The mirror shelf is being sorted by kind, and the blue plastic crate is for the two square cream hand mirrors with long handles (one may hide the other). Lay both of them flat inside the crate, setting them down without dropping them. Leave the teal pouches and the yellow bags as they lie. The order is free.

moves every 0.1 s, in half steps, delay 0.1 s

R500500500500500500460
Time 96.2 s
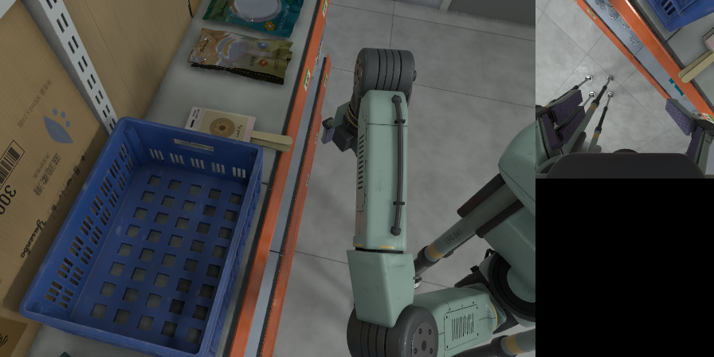C560 R541666355500600500447500585120e544644274

R493502512500506500460
R479508532500516500460
R464514556500524500460
R455518571500532500460
R451520578500536500460
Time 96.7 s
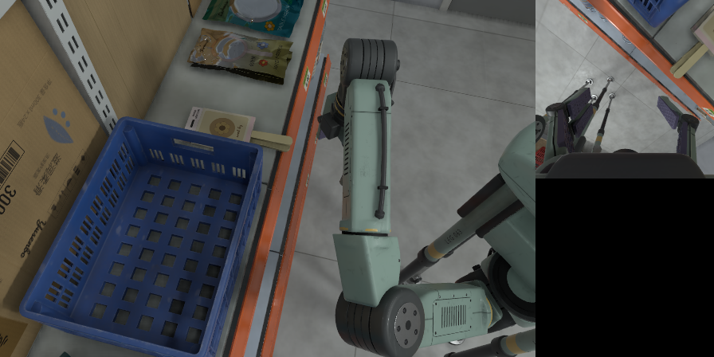C560 R535668363500600500458500591096e541646280

R448520583500538502460
R445524585502540501465
R442526584502540501500e487520583
R437530581500538502500e493520582
R432534576500538502500e497522581
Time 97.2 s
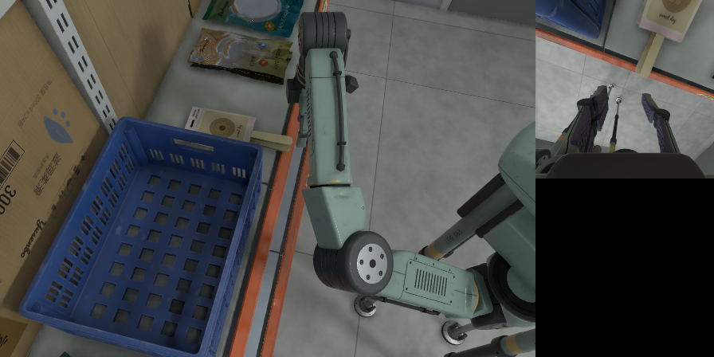C560 R521674384501600499492501600050e535652303

R425538565502534501500
R425540547502528501500
R437542528503520503500
R450544516501514504500
R469540508
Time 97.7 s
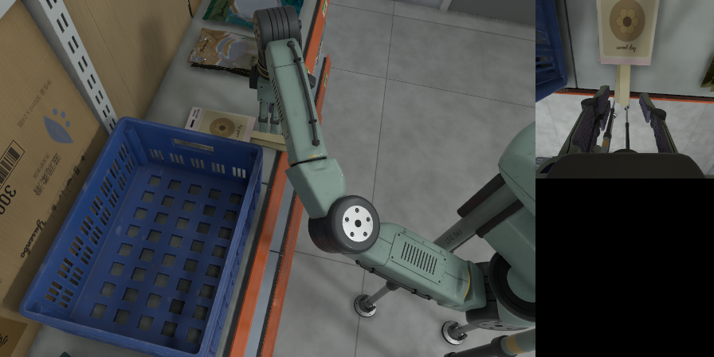C560 R504684397501600500517500598048e534658320

R484532504
R494520501502502501500
R500508500
R500504498500500500500
hold
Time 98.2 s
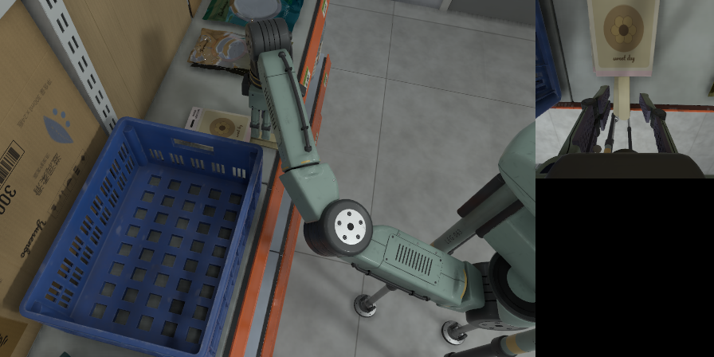C560 R501690398500600500520500598048e532662320

R500500500
hold
hold
hold
R500516500
R502530500e493510487
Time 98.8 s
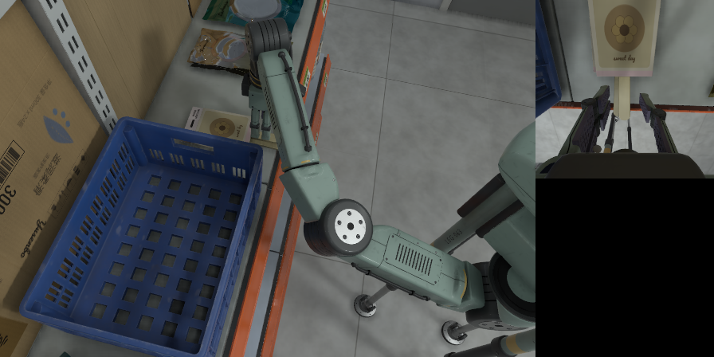C560 R501690398500600500520500598048e532662320

R501536498e492512483
R501528498
R500524500
R500518500500500500466
R500512500
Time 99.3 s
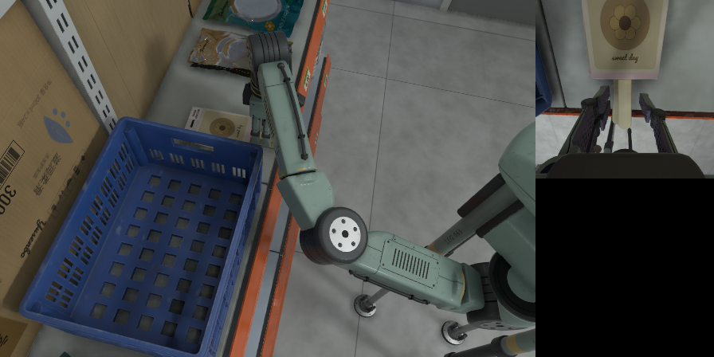C560 R501697398500600500520500598048e531665318

R500506500
hold
hold
hold
R500478500
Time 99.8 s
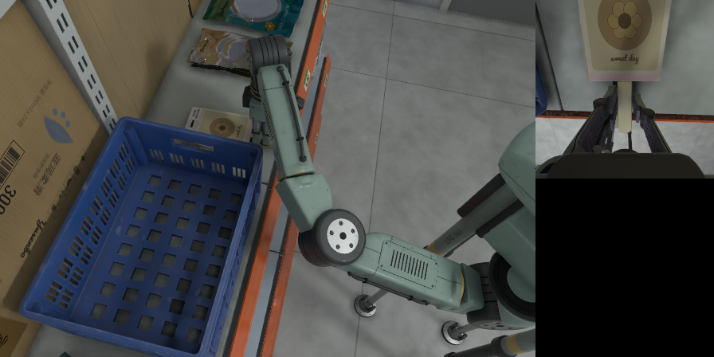C560 R501699398500600500520500598024e530666317

R500452500
R500424500502500501500
R500408500e527450524
R499396502503500503500e535442533
R500394502e542442537
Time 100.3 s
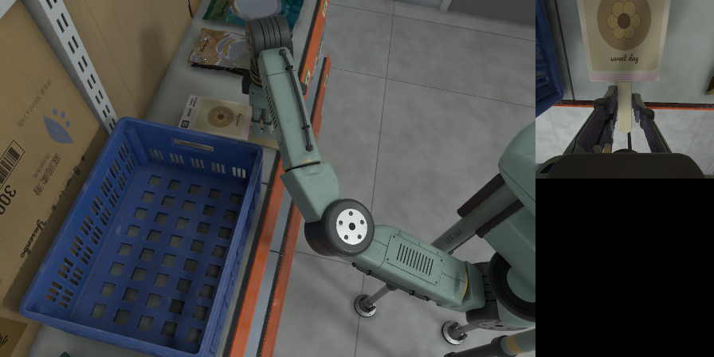C560 R501685398500600501520499598023e534660321

R502406500501500504500e543442533
R501422498501500504500e543444526
R501456498e528464514
R500486500
R498500500
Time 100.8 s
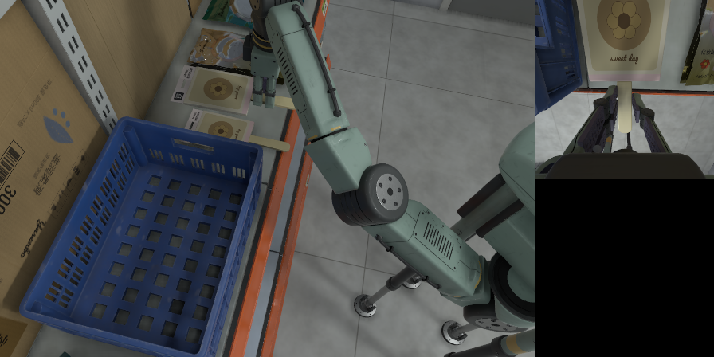C560 R502664398498600502520498598023e544646329

hold
hold
R500490500e500488498
R500474500e500472498
R500458502e500458498
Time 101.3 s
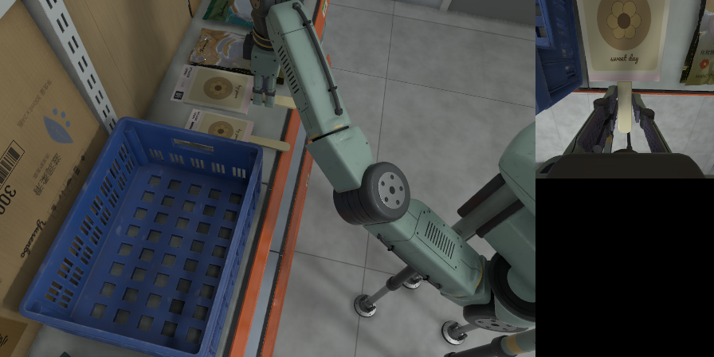C560 R501663398498600502520498598023e544645329

R500456502e500456498
R500466500e500466498
R500482498e500482498
hold
hold
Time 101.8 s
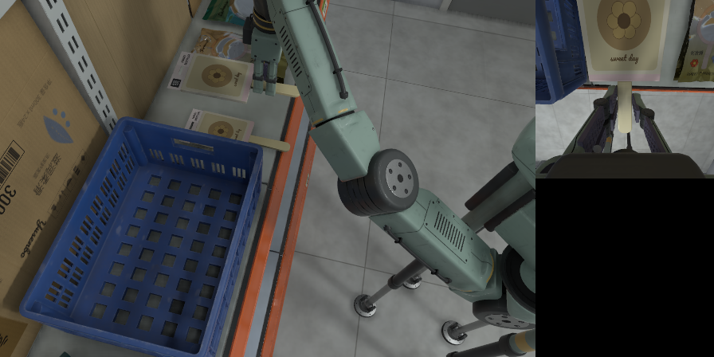C560 R501654398498600502520498598023e544636329

hold
hold
R491498488502490501500
R479500474502480501500
R468498460502472501500
R464500453502468501500
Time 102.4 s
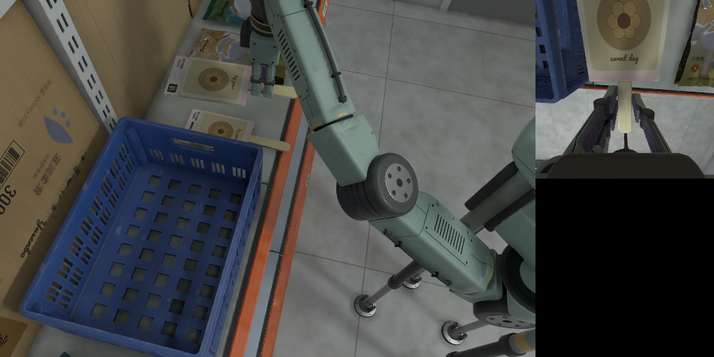C560 R499654395497600503513497599023e543636326

R461500450504466501500
R458500446504464501500
R457498449502464501500e496494466
R454498447501462504500e499492471
R457496449503464503500e496496474
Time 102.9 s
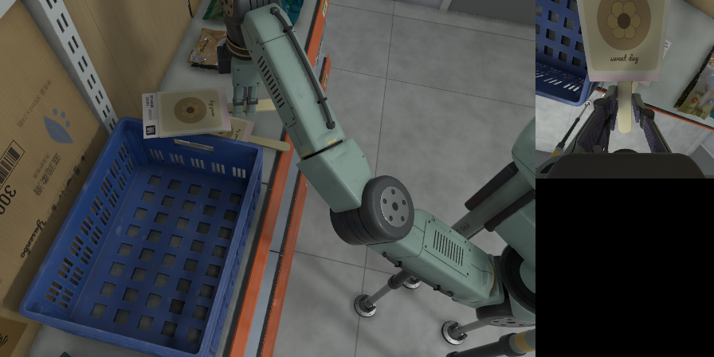C560 R489654382495600505481495598023e540636316

R454498447502462501500e497500480
R454498447502464501500e494498485
R454498447500464502500e497500488
R460498444500462502500e498500484
R464500443500462502500e497500480
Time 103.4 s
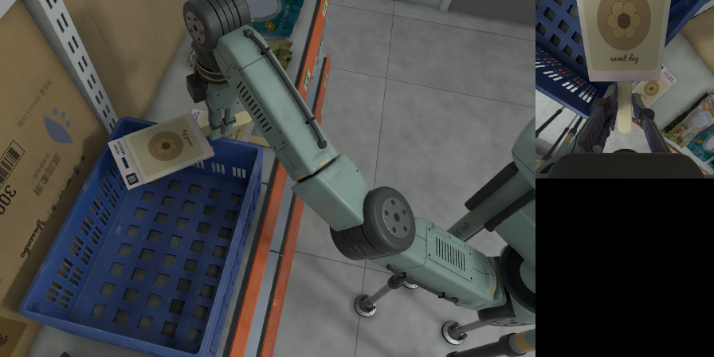C560 R477654368492600504450492586023e539636311

R467498442502462501500e496500474
R471498441502464500500e498498474
R478500442502464500500e499496469
R479502439500462500500
R480510441500462498500
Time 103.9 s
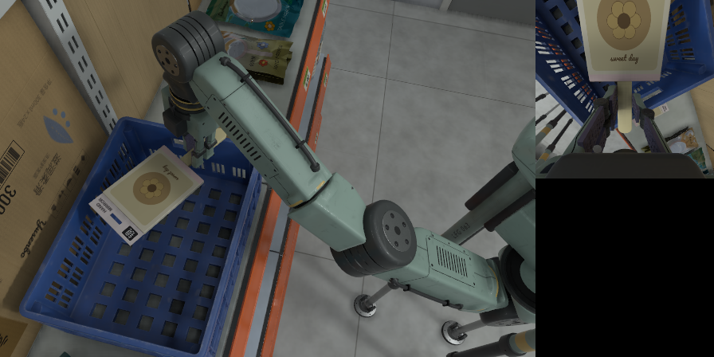C560 R469654353491600503424491565023e539636305

R478526450501466496500
R470558468499476494500
R466586488498488492500
R467602502496494491500
R473598507498498490500e478546510
